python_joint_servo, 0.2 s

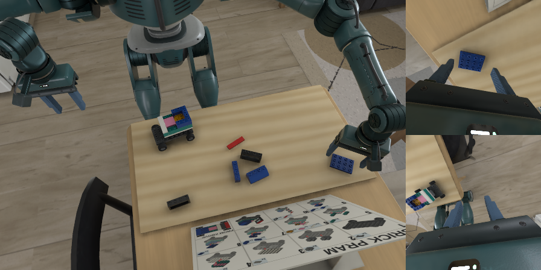R joints 98 71 -85 129 -80 98 -120, 341 -271 242, 0 0 -100, -2 -100 0, 50. L joints 73 50 -83 51 86 -79 -34, 550 466 55, 0 -1 -100, -58 -82 1, 85. Torso joints 345. Base. Camera 793 21 752, -50 5 -86, 18 98 -4
right.servo_j([1.705, 1.232, -1.475, 2.247, -1.399, 1.715, -2.090])
right.gripper.move(0.050)
left.servo_j([1.275, 0.868, -1.447, 0.893, 1.492, -1.375, -0.597])
left.gripper.move(0.085)
torso.move(0.345)
base.move(0.000, 0.000, 0.000)

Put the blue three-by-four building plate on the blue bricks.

left.servo_j([1.254, 0.848, -1.444, 0.851, 1.488, -1.346, -0.627])
